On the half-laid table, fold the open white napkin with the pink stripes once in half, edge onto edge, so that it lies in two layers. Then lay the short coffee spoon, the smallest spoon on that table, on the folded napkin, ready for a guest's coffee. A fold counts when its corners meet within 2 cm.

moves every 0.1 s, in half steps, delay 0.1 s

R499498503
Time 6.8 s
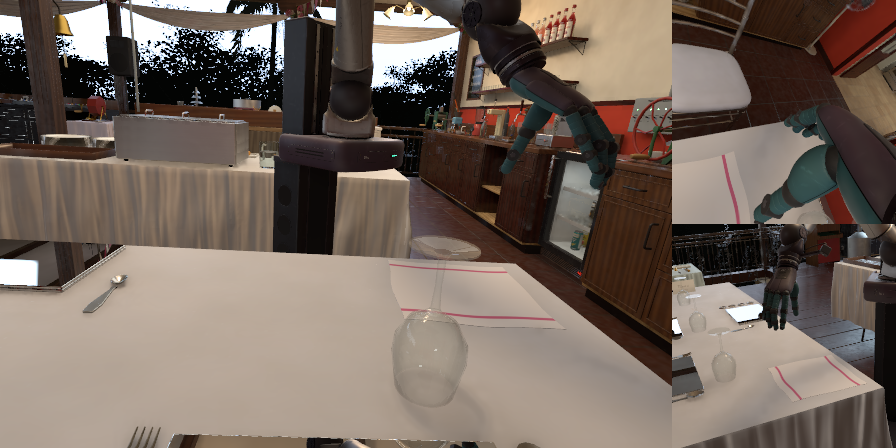C516 R574519385500600500573500432096t515488623i521606624m504606625r487607622l472604602e505428465

Rm500498500
Ri498500500m500481499r500489501l500498501
Ri496500500m500456485r500458494l502476507
Ri495500500m502444462r502436467l506446496
Ri496500500m502457456r503447447l507438468
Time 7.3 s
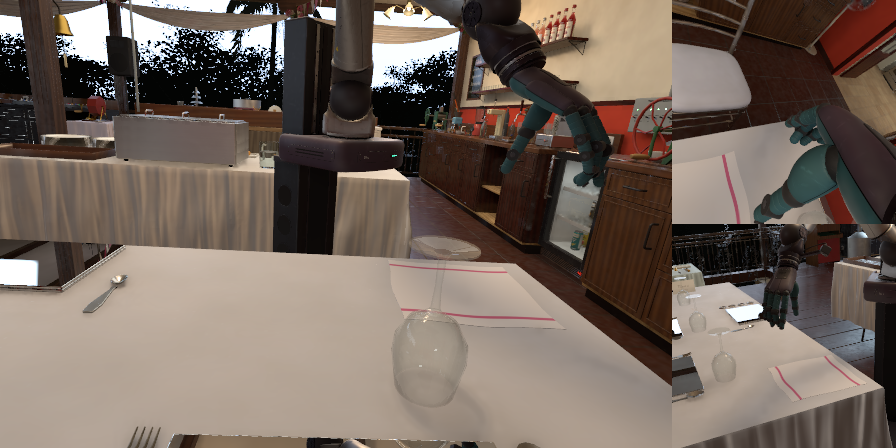C516 R574519385500600500573500432087t515488623i518605624m504574619r487580621l473591608e505428465

Rm502480467r502475452l504460454
hold
Rm500498493l501500485
Rt500502501i500498501m500500495r500500498l501500497
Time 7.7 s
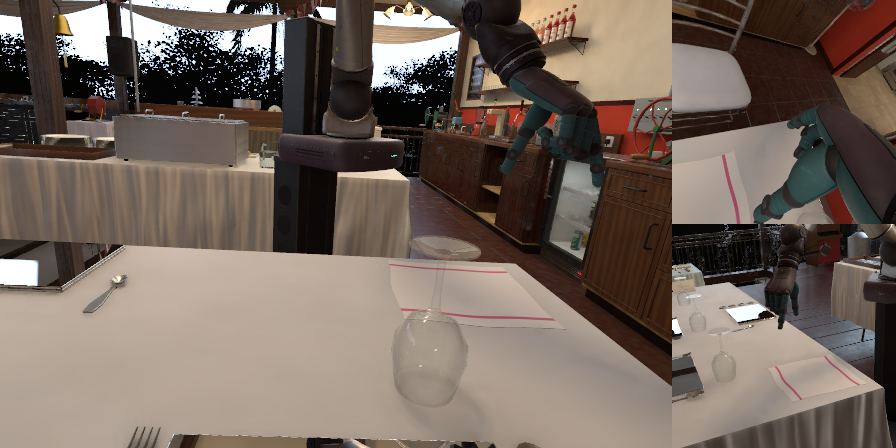C516 R574519385500600500573500432071t515488623i515605624m506543578r490540568l478539564e505428465

R503512512497508499500l501500498
R508530527495518498500t500501500i500496501r500500499l500500497
R514546544491528495500t500505501i500496501
R515554552489532496500t500516504i500487503m500500498r500500497l501500497
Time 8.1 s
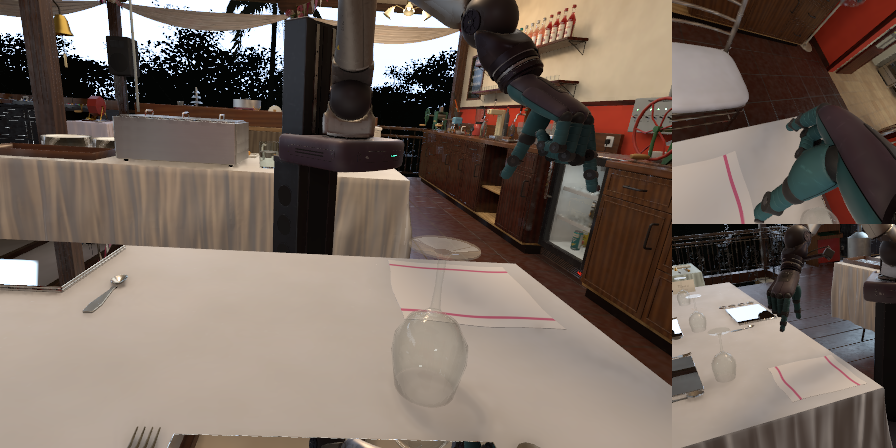C516 R575522387500600499569499427068t515489623i516600625m506544574r490540566l478539561e507427466

R516556554487534495500t500508503i500497501m501500500r500500499l501500499
R516556554487536495500t500519503i500485502m500500498r500501498l501500498
R515554552489536494500t500496498i500506498m500500501r500500501l500500501
R513554553489534496500
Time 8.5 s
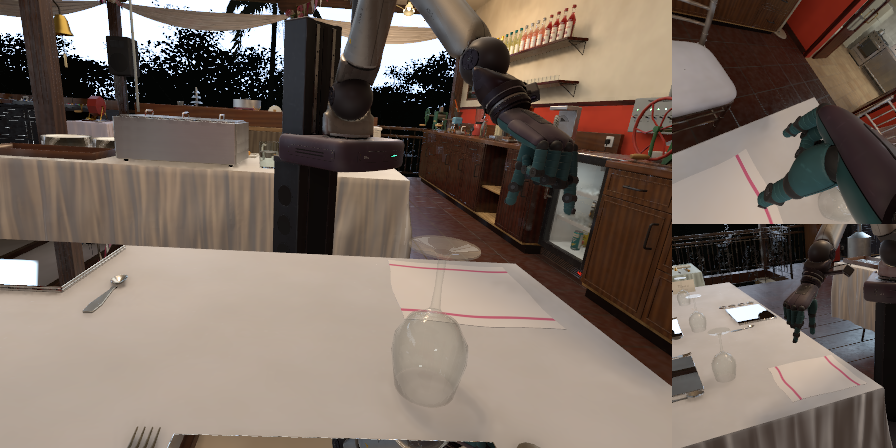C516 R578532396503600492553492416046t515505627i516588628m506544573r490540565l479539559e522422474

R512554551488534497500t500491497i500509497l500500501
R514554551488534497500t500499499i500501499m500500501
R514556551488536497500t500504500i500497500
R514556551488536497500t500505500i500496500
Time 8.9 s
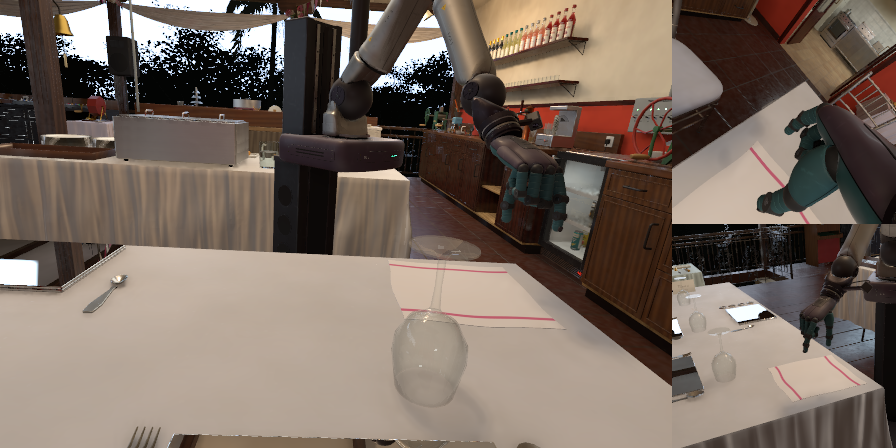C516 R580542404503599486535485407056t515498624i516595626m506543574r490540566l479539560e547425486

R515558552488536497500t500504500
R515558552487536495500t500504500i500497500
R516562554487536495500t499504500i499496500
R515570552488536497500t499504500
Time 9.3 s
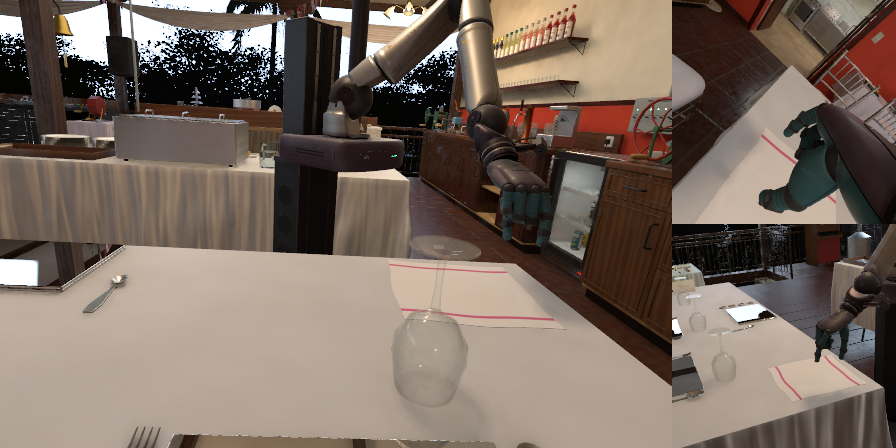C516 R583552412502598479515478403048t515504625i516590626m506543574r490540566l479539560e571437503

R514574544488530497500t500504500i500497500
R509574529492520497500t500503500i500497500
R504560514t501505500i501495500m500500499l500500499
Rt501517499i501483499m500500497r500501498l500500498
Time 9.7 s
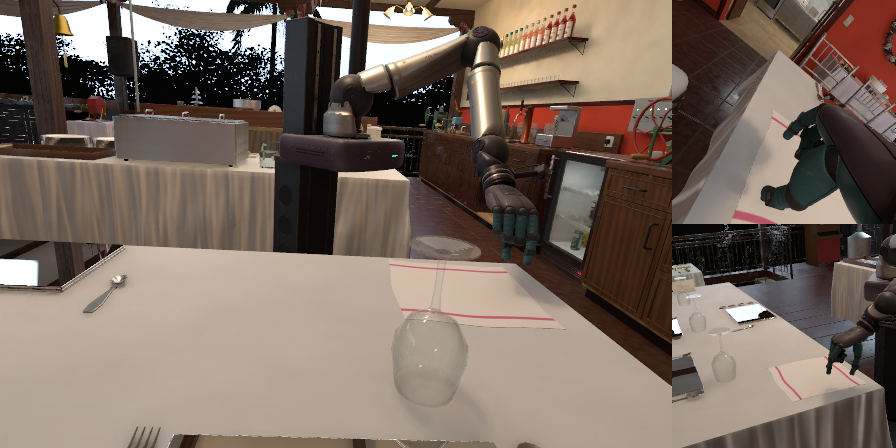C516 R586564419500596472499472404042t515508625i515586626m506543574r490540566l479539560e588459522

R496516502500502500500t500504500i500497500m500500499r500501500l500500499
Rt500497500i500503500m500500501r500500501l501500500
Ri499509500
hold
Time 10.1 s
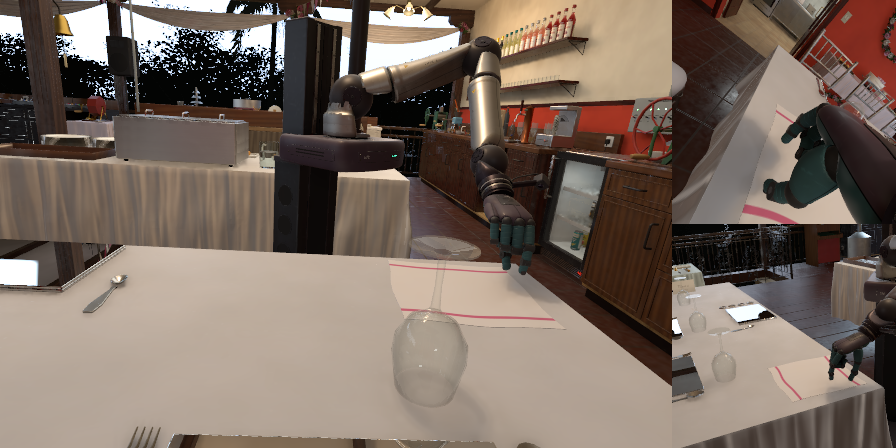C516 R585567419500596472497472404035t515513625i515582626m506543573r490540566l479539559e590464523

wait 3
R497498499
hold
hold
R490506502
R485514507
R485514507
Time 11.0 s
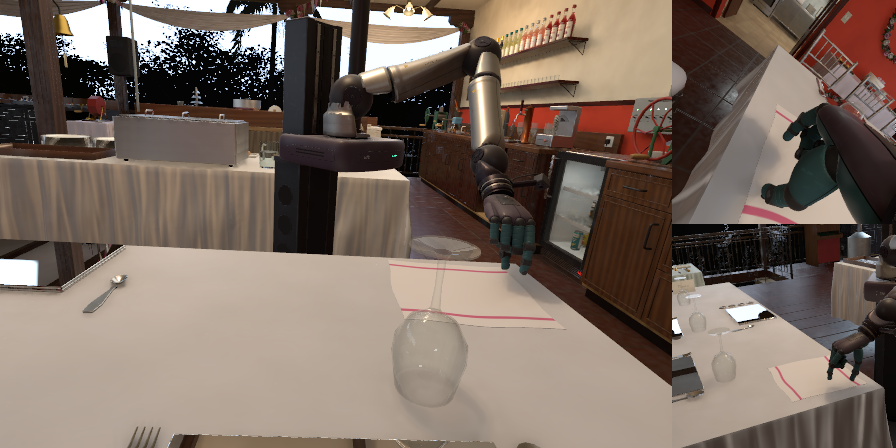C516 R585567419500596472497472404039t515510625i515584625m506543574r490540566l479539559e590464523

hold
hold
R496500500
hold
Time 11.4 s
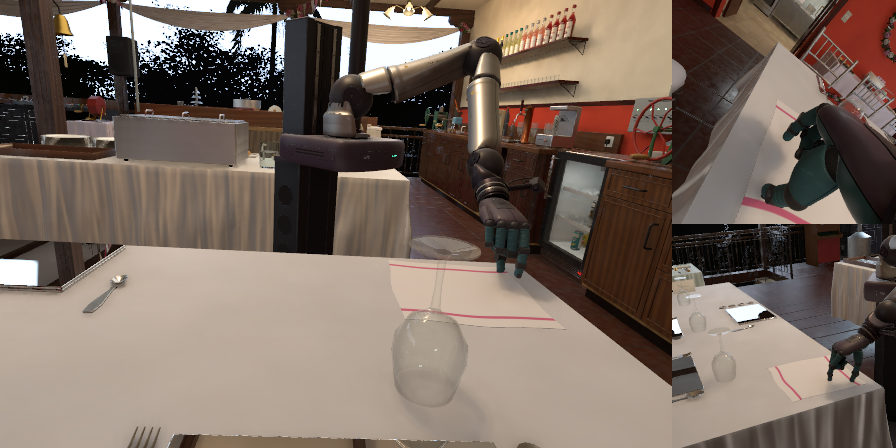C516 R584569420500596472497472404039t515510625i515584625m506543574r490540566l479539559e590464522

hold
R498500501
R498506501
R498510501
R497512499
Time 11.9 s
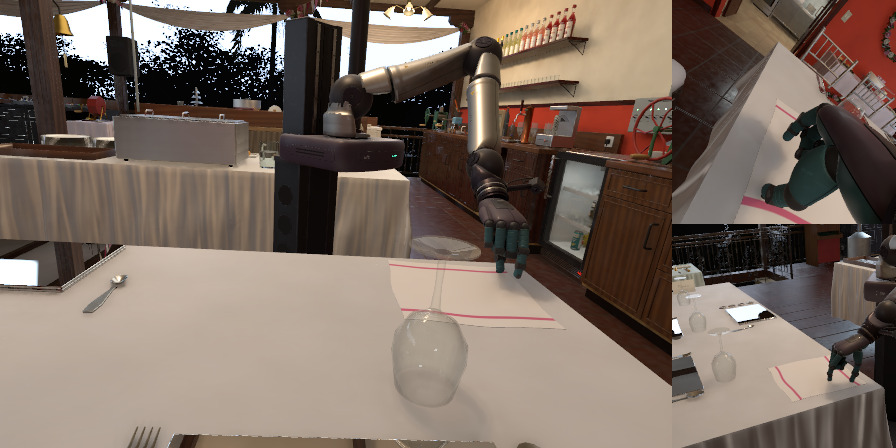C516 R584569420500596472497472404039t515510625i515584625m506543574r490540566l479539559e590464522

R497500499
R497498499
Rt500499500
hold
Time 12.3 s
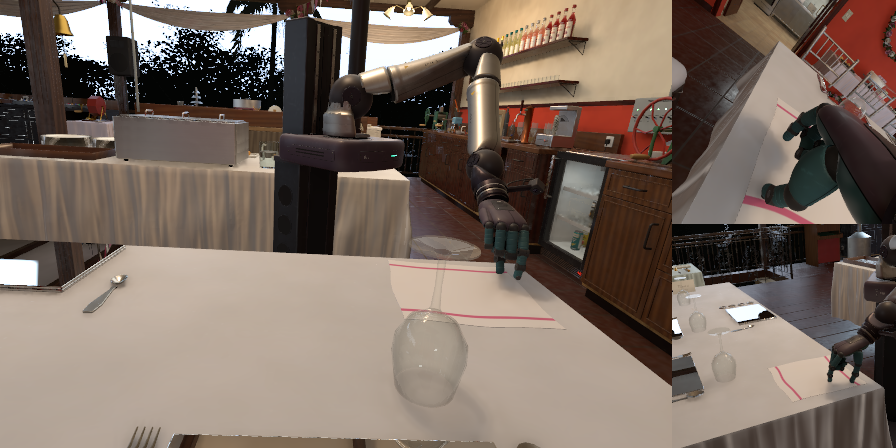C516 R584570420500596473497473404040t515509624i515584625m506543574r490540566l479539559e590464521

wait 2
R496502502
R496504502
R495504509
R497504517t499500500
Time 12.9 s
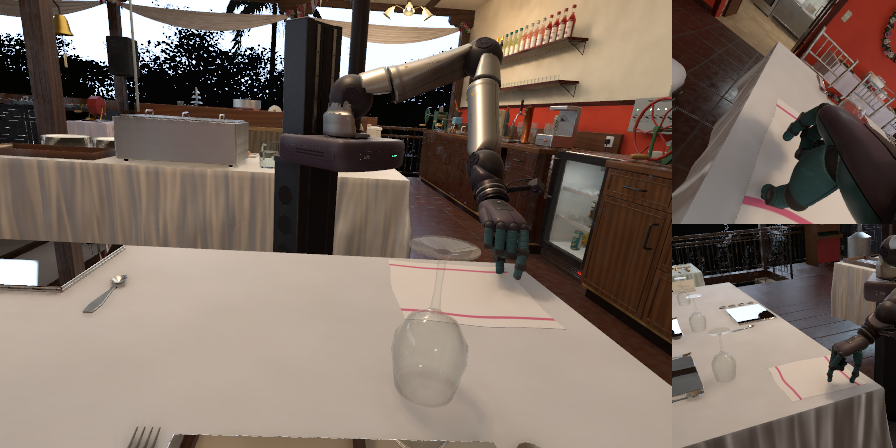C516 R584570420500596472497472404040t515509624i515584625m506543574r490540566l479539559e590465521

R497504528t499499500
R496502535
R496502539t499495500
R496502544t499494500
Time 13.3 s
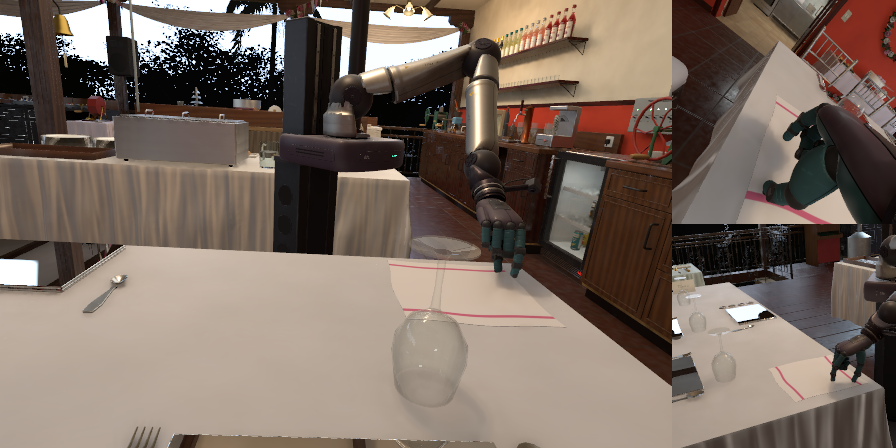C516 R584570423500596472497472404036t515513624i515584625m506543574r490540566l479539559e590465525

R496502544t499493500
R497502541t499492500
R496502535t500492500
R496502530t500492500
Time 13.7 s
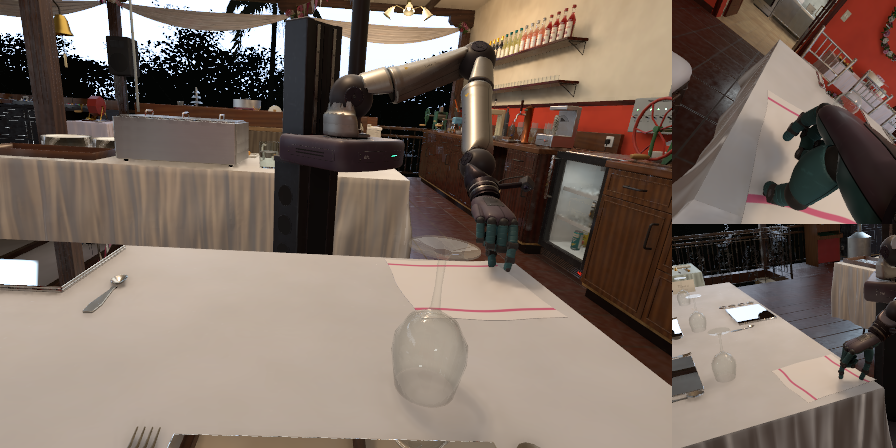C516 R583570430500596472497472404037t514512624i515584625m506543574r490540566l479539559e590465532

Rt500491500
Rt500491500
R498504505
Rt501492500
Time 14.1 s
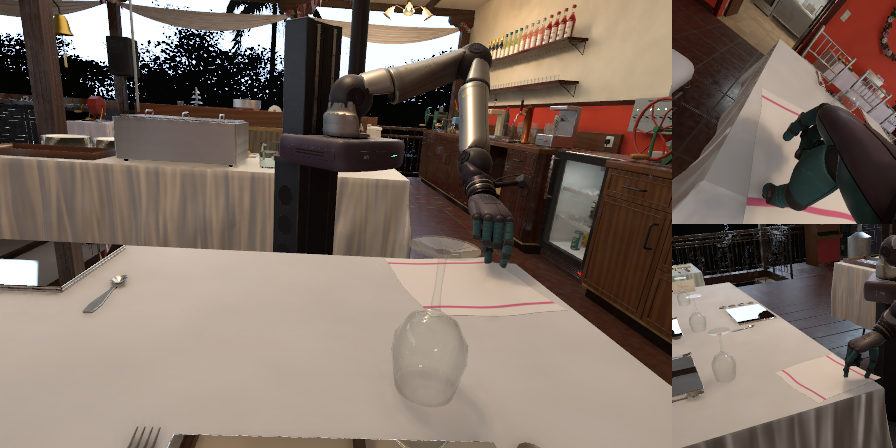C516 R583570434500596472497472404039t514510624i515584625m506543574r490540566l479539559e589466536

hold
hold
R499490512496498500500t501501500i501497500
R501478522491494500500t501508500i501491500m500500498r500500498l500500499
R504476542482488499500t500505500i500495500m500500499r500500499l500501500
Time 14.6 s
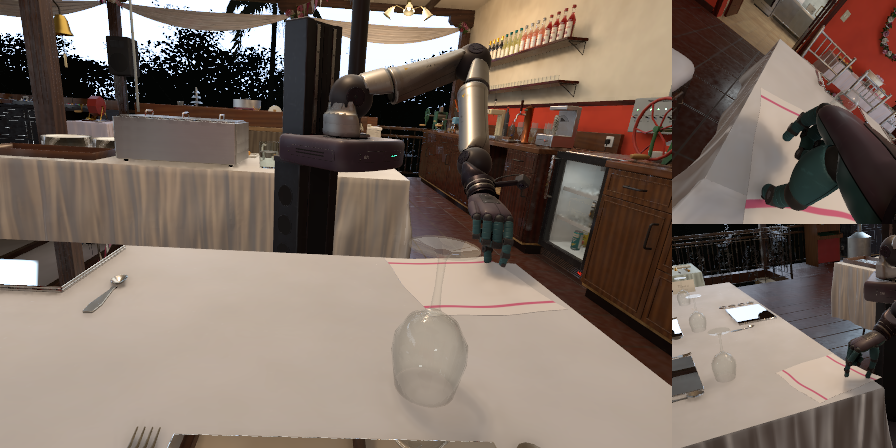C516 R583569435500596472498472404039t515509625i515583625m506543574r490540566l479539559e589466537

R505486559473484499500t501518498i501484498m500500497r500500497l500501498
R508496571468482497500t500502500i500496500m500500501r500500501l500500501
R510502575465480496500i499500500
R508506575465480496500i499506501
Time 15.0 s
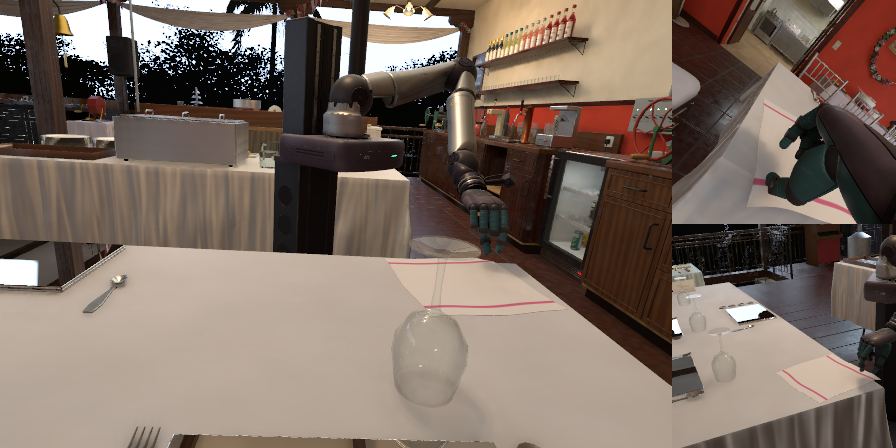C516 R585567444504591458506458409021t516521624i516571625m506543573r490540565l479539559e587473554

R506514572465480496500t499498500m500500501e417640650
R504524553475484498500e425622611
R502534530484490499500e452590559
R500530511e480548520
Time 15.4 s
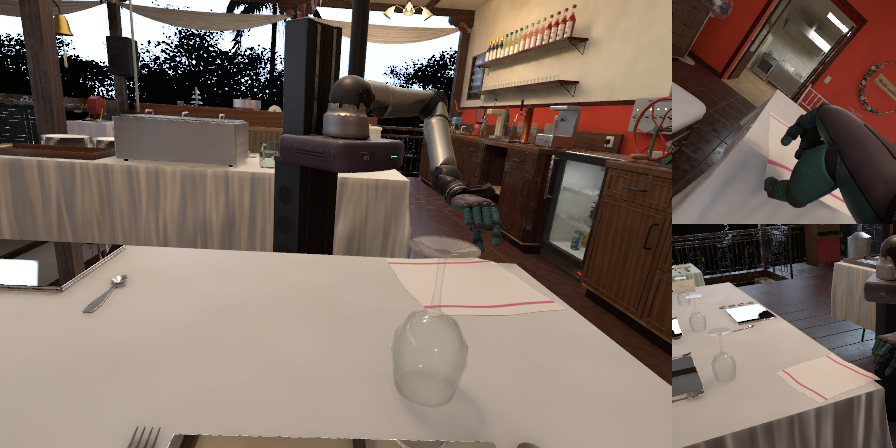C516 R587569455510582443514442420027t515517624i515576626m506543574r490540566l479539560e575494578

Re494522505
hold
R497500499
hold
hold
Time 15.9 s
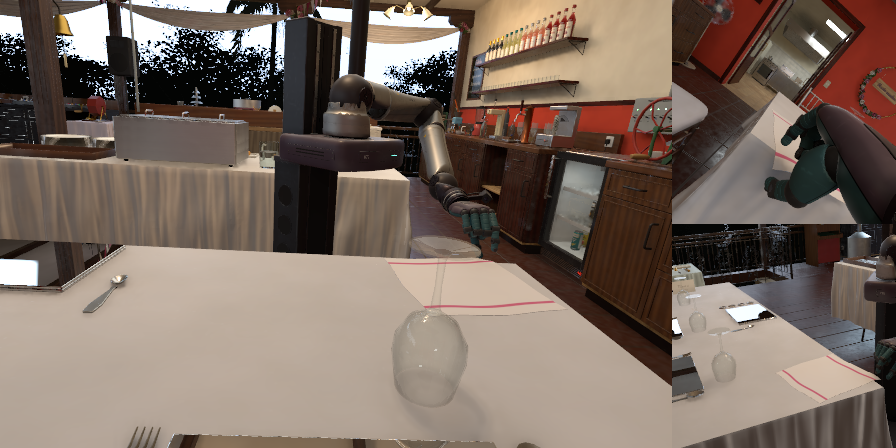C516 R587572455511581442515441421027t515517624i515576626m506543574r490540566l479539560e573500580

hold
R489514485
R483526473
R485526456
R493512451
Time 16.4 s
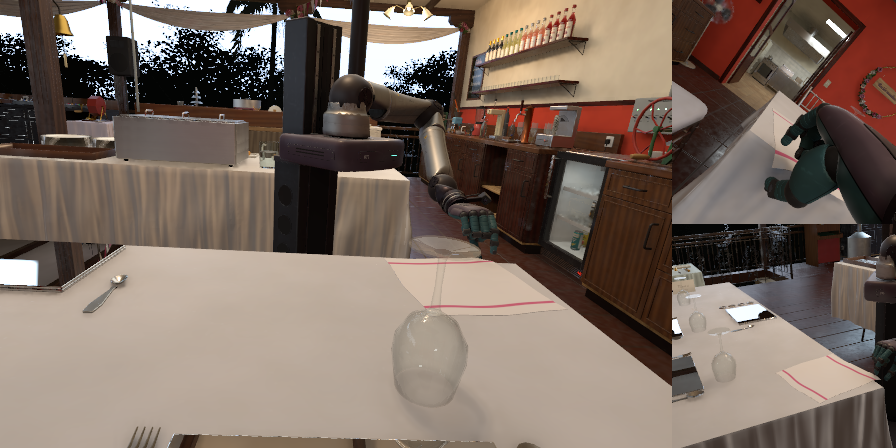C516 R586574453511581442515441421027t515517624i515576626m506543574r490540566l479539560e574502579

R498496452
R502484460
R501472473
R499464483t500501500i500499500
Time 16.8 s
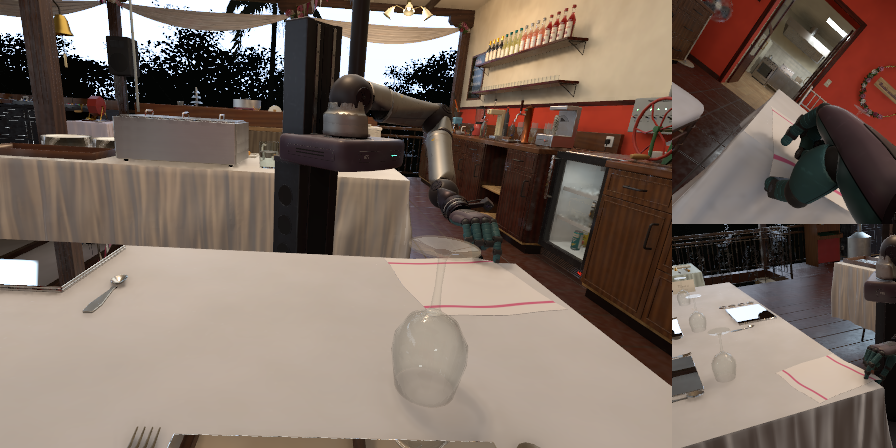C516 R585575446511581442515441421027t515517624i515576626m506543574r490540566l479539560e580504571

R498470495t500506499i500495499m500500499r500500499l500500499
R498480501t500505500i500495500m500500501r500500501l501500500
R497490503t500505500i500495500r500500501
R496494506t500502500i500498500m500501500r500501500
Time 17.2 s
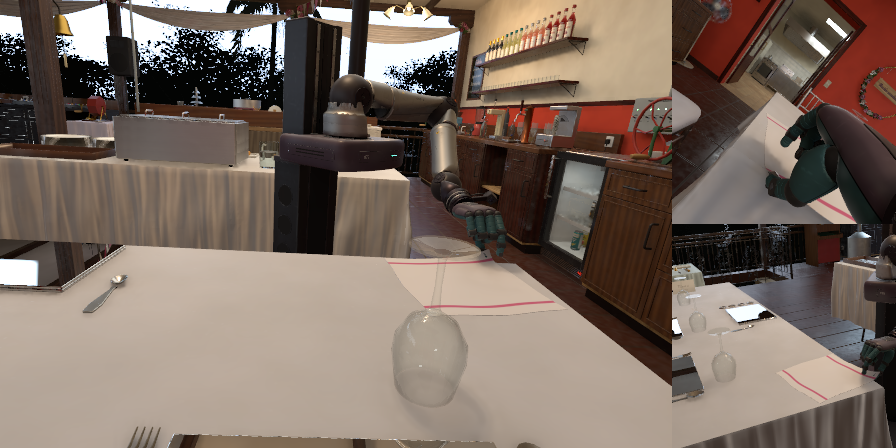C516 R585570444511581442515441421022t515521624i515573625m506543574r490540566l479539559e582499569

Rt500505499i500495499m500500497r500500497l500500498
R495498504t500503500i500495500m500501500r500500499l499500500
R497498503t500503500i500496500m500500501
R498496505t500507501i500496501l500500501
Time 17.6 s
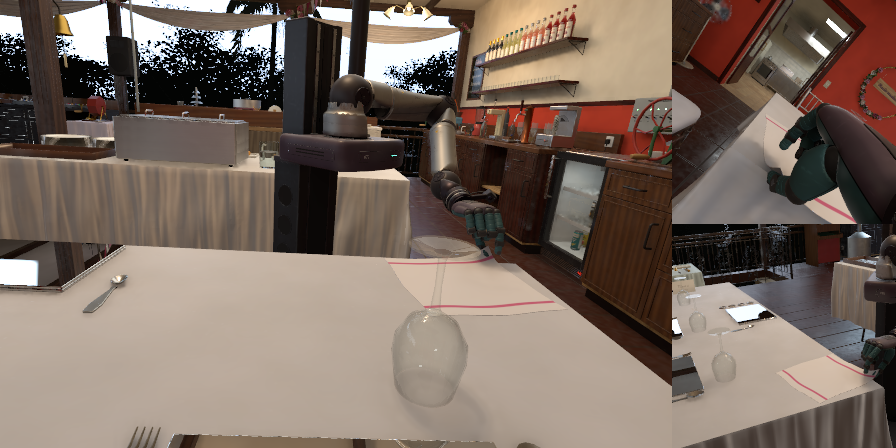C516 R585570445511581442515441421015t515526624i515568625m506544572r490540565l479539558e581498570

R496498506t500503500i500496500r500500501
R496500506t500508500i500495500
R496504506t500504500i500494500
R497504508i500495500e488516512
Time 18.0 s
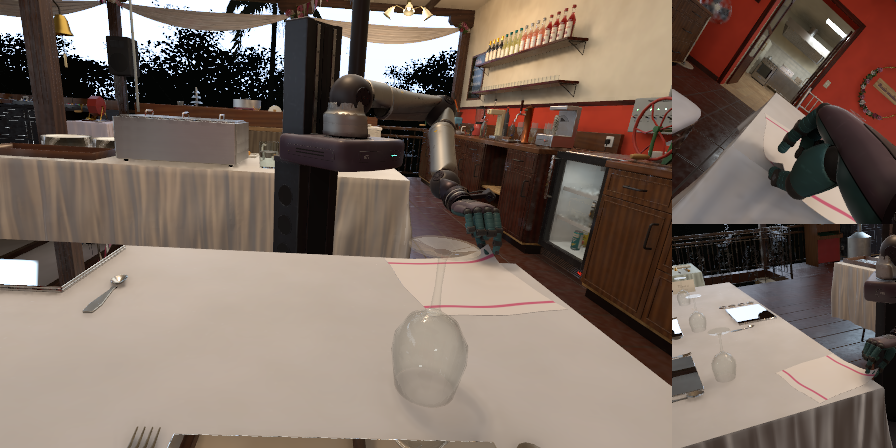C516 R585570446511581442515441421008t515530624i515564625m506544574r490540566l478539559e580498571

R497506508t500503500i501495500
R496504506t500504500i501494500
R495502504t500504500i501495500
Rt500504500i500494500
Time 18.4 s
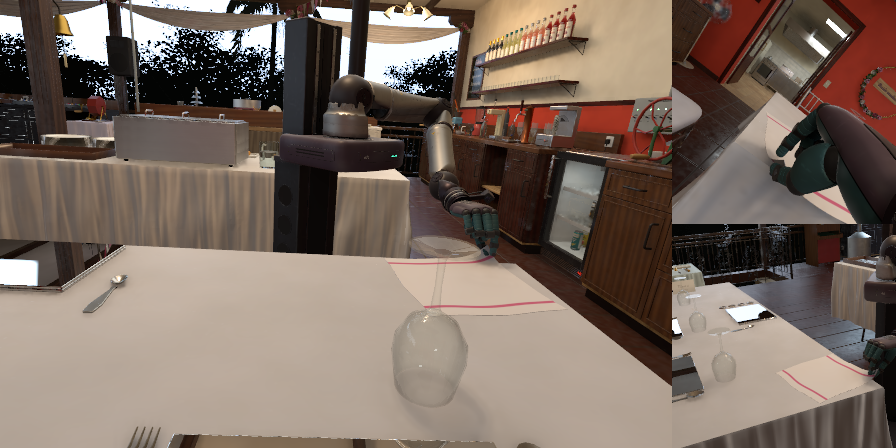C516 R585571447511581442515441421000t515535624i516558626m506544574r490540566l479539559e579500573

R498500501t500504500i501494499
Rt500504500i501494499
Rt500505500i501494498
Rt500506500
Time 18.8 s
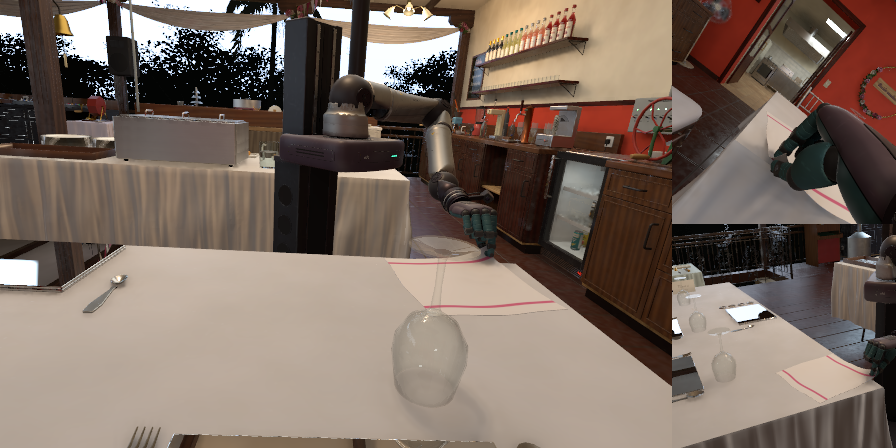C516 R585571447511581442515441421000t515538625i517553626m506544574r490540566l479539559e578500573

Rt500507499
Rt500505498i500497499
Rt500508497i501492498m500500498r500500498l500500498
Rm500500497r500500497l501500497
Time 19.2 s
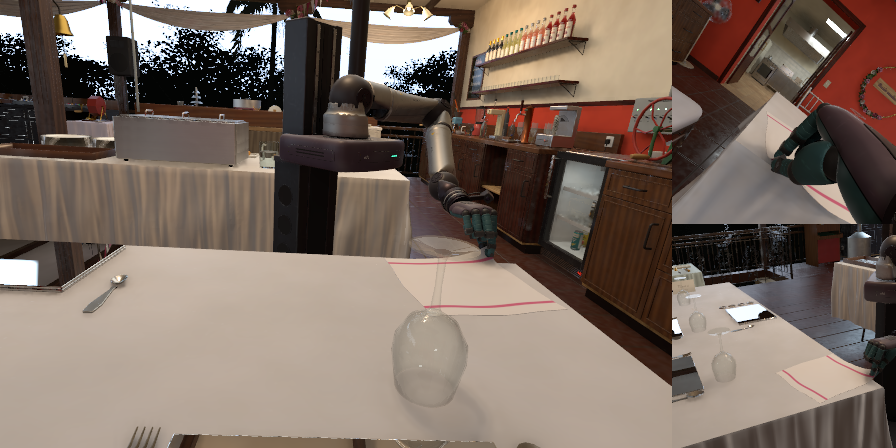C516 R585571447511581442515441421000t515540625i516553626m506544574r490540566l479539559e578500573

R495494494508500503500t501508497e525454467
R491486484522498505500m500500497r500500497l501501497
R488480475536496508500m500500497r500500497e569310348
R487476471546494510500m500500497e549290313
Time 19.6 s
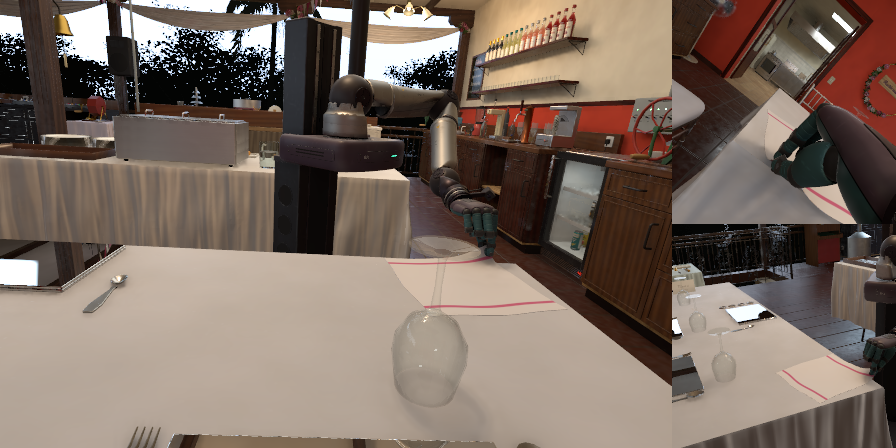C516 R584570447510583445516444419000t515540625i517551625m506544571r490540563l479539556e582494569

R488476468550492508500m500500497r500501498l500501498e516294304
R487476466551490510500m500500497
R485478463549490511500
R485480458547490512500r499501499
